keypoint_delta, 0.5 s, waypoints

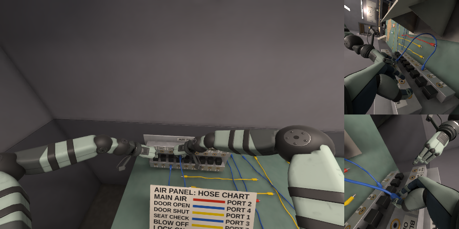R 45 564 391, 12 94 31, -98 6 20, 1, tips 16 28 105, 15 46 106, 6 38 52, -9 36 47. L -109 541 378, 5 86 50, -99 0 10, 16, tips 12 -19 104, 13 -60 106, 5 -36 62, -9 -34 55. Base. Camera 1593, 0 58 82, 100 0 0

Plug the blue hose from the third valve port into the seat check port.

R498507490492496515500495511t499510497i500490496m500500500r500499501 L500500501495500500504500499t500499500i500500500m500500500r500500500 B500500500
